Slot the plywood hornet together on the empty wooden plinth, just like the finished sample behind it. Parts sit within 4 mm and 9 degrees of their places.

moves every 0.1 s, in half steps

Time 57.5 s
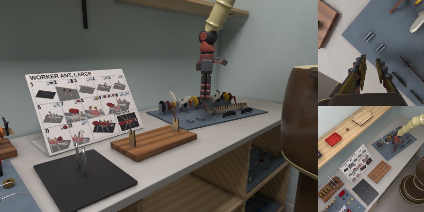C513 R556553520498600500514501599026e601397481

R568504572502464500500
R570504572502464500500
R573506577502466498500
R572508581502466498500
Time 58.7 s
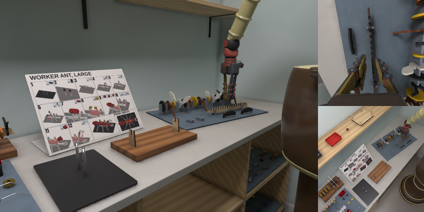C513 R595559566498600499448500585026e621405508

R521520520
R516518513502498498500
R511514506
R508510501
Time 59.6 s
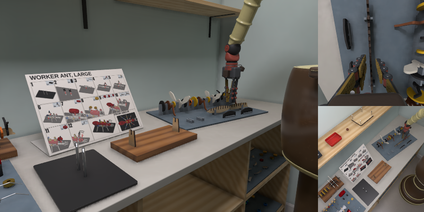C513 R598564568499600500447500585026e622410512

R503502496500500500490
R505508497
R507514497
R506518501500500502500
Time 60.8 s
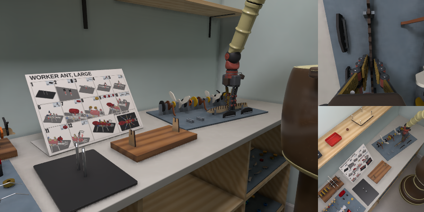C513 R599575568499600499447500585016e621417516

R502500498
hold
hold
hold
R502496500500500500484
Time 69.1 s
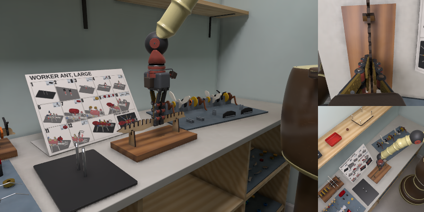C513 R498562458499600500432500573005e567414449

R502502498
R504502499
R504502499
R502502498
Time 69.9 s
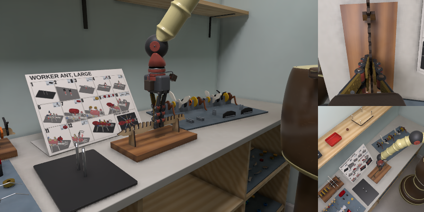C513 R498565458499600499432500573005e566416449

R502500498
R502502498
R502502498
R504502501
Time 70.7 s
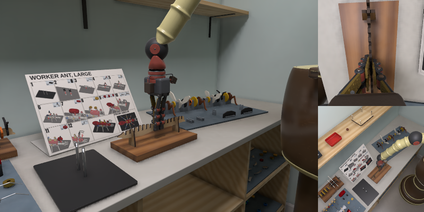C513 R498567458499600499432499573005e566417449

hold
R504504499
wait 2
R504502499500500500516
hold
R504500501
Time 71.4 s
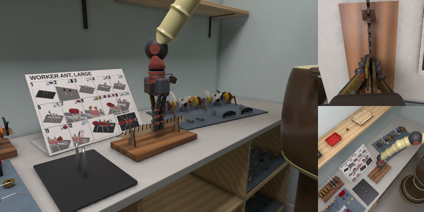C513 R497567458499600499432500573005e565417449

R504498499
R504496499
R504494499
hold
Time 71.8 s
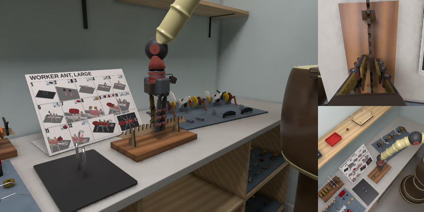C513 R498567458499600499432500573022e566417449

hold
hold
hold
R502482498
R502468498
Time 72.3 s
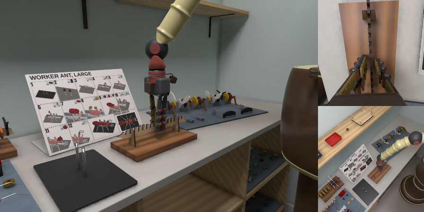C513 R498566458499600499432500573022e566417449

R502452498
R506446499
R511438508
R518436522500500500518
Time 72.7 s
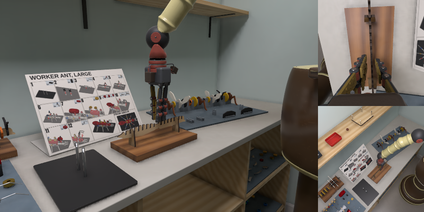C513 R499556458498600500432499573022e570409449

R530450546
R547470566
R560486580
R563494585
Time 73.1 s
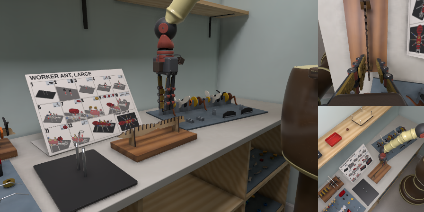C513 R507549471498600499432499573032e577402455

R565500585
R563502587
R559500588
R561500589
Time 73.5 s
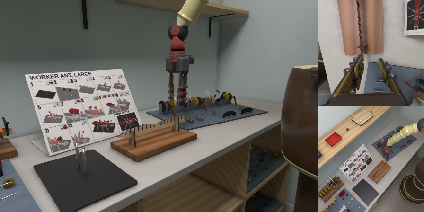C513 R519550489498600499432500573040e583400465

R563500585
R566500584
R565498585
R565496589
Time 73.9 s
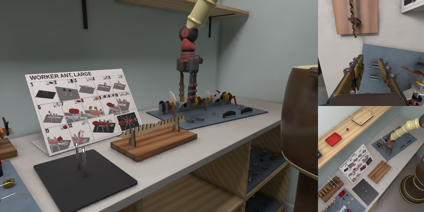C513 R532550508498600499432500573040e589399475

R564498591
R564498591
R565496587
R565494585
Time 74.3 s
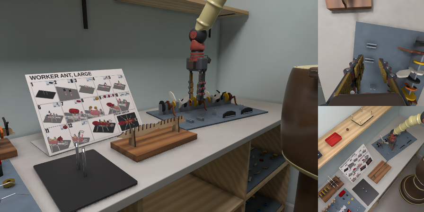C513 R545551527498600499431500573040e596399485

R561494587502502498500
R552494589502504498500
R542496591502506498500
R535500594500506500500
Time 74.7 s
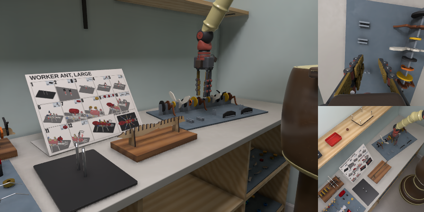C513 R556550545498600499433500575040e602401495

R527502595502506500500
R523502594502508498500
R520500591502510498500
R518500591502512500500
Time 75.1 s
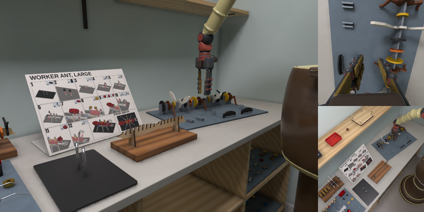C513 R561551565499600499438500578040e604407505

R518504591502512500500
R518506591502512500500
R516506576502510500500
R514504556502508500500
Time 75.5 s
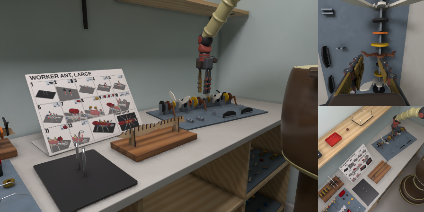C513 R564553583499600499444500583040e606415515

R512508535
R508510524
R505514515
R504514513502502500500
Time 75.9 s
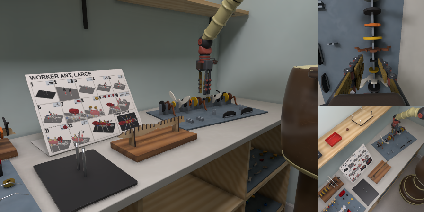C513 R565556590499600499446500584040e606420519

R502514509
R503510505
R504504503
R502500500
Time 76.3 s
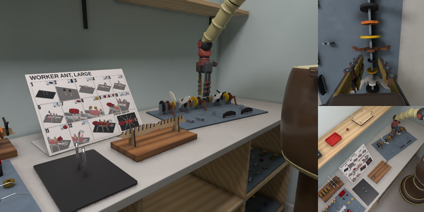C513 R565559591499600500446500584040e606422520

R502500498
hold
hold
hold
R502498498500500500494
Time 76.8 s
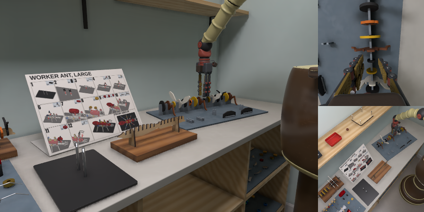C513 R565559591499600500446499584040e606423520

R504502501
R504506501
R504508499500500500504
R502508498
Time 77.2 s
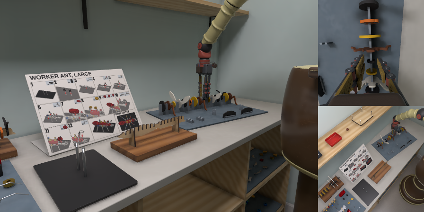C513 R565561591499600500446500584034e606424521

R502508498
R502508498
R502508498
R502510500
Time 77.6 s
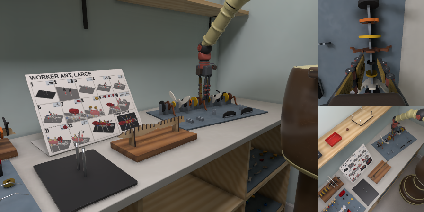C513 R565564592499600500446500584034e605426521

R502510500
R500510498
R500508498
R501508496
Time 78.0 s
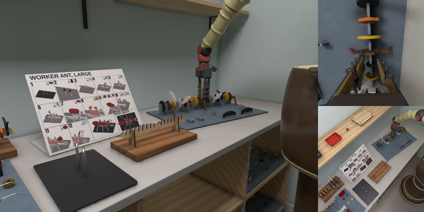C513 R565566592499600500446500584034e605428522

R503508496
R503506496
R504504499
hold
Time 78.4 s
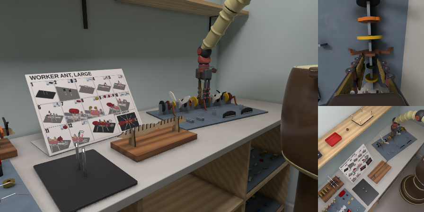C513 R565568591499600500446500584034e605429522

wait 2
R502496498500500500486
hold
Re501522496
hold
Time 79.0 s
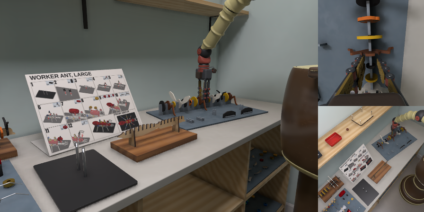C513 R565568591499600500446500584030e605430522

hold
hold
hold
hold
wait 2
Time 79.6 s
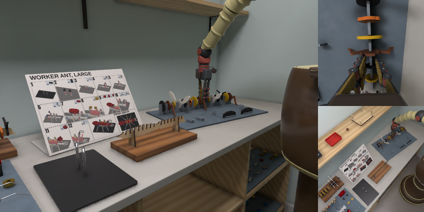C513 R565568591499600500446500584024e605430522

R502488498
R503478496
R503466496
R501460494
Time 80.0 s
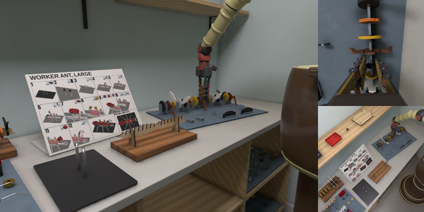C513 R565564591499600500446499584024e605427521

R503456496
R503452496
R501452492
R498456479
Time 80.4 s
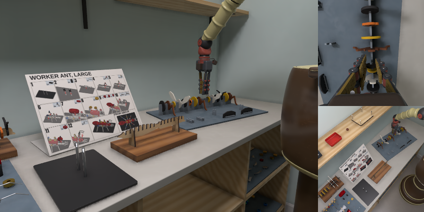C513 R565555590499600500446499584024e606421519

R496466455
R495472430
R492482411
R490486402
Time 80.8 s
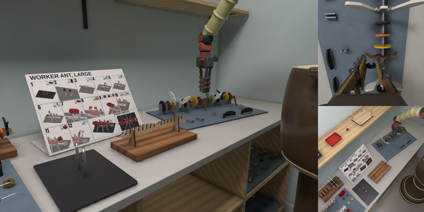C513 R563551575499600501446499584024e606411511

R488494402
R483496405
R479500407
R473498405498498502500
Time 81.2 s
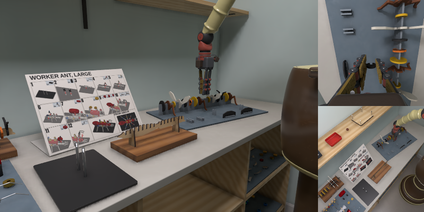C513 R558551555499600500446499584024e604404501

R469496405
R462492408
R460494411500498500500
R457498415500496500500
